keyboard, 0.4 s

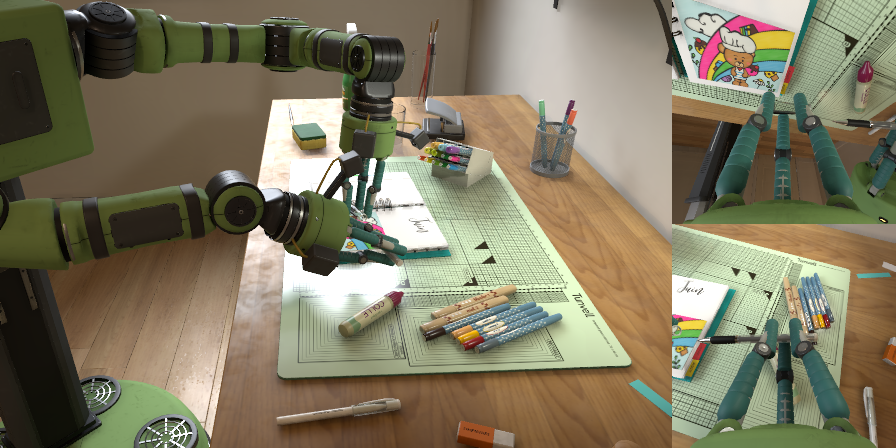R 70 428 688, 85 46 26, 50 -52 -69, 15. L 31 442 844, -12 99 -11, 77 3 -63, 25. Camera 544, -1 49 87, 100 1 0

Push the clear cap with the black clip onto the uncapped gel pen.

R> x15 L> a1 r3 s12 x24
